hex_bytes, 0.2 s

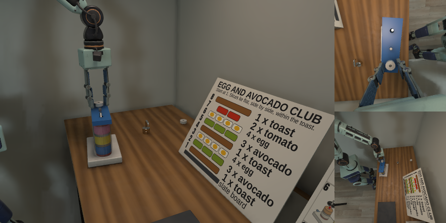R -243 270 860, -1 100 0, -81 -1 -59, 42. Base. Camera 452, 0 34 94, 100 -1 0

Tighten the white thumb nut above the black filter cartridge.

80480580780080A294B17800800800
